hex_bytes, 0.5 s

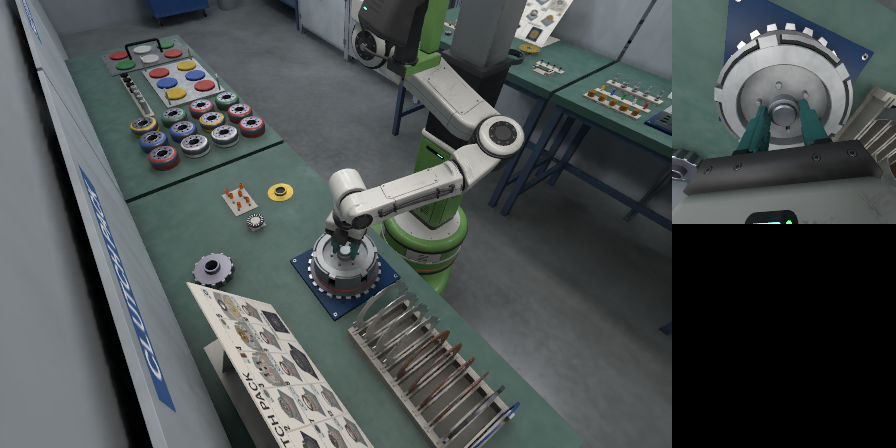R 31 763 574, 0 100 0, 91 0 -41, 41. Base. Camera 1721, 1 75 66, 100 -1 0

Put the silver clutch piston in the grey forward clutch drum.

8017FA89080D7F57FAAA6800800800
